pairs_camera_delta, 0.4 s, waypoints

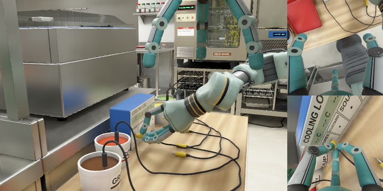R 8 107 733, -75 50 44, 55 84 -2, 7, tips 0 -10 147, 9 8 146, -9 8 146. L 87 -59 397, 1 97 24, 22 -23 95, 142, tips 0 82 147, 71 -41 147, -71 -41 147. Camera 328, -1 -97 -24

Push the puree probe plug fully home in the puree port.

R: position x=-10 y=+0 z=+5 rotation rx=+0.2 ry=+0.0 rz=+0.4 grip=-7 thumb thumb_x=+0 thumb_y=+0 thumb_z=+0 index index_x=-5 index_y=-4 index_z=-1 middle middle_x=+5 middle_y=-7 middle_z=-2 | L: position x=-1 y=+1 z=+1 rotation rx=-0.1 ry=+0.0 rz=-0.2
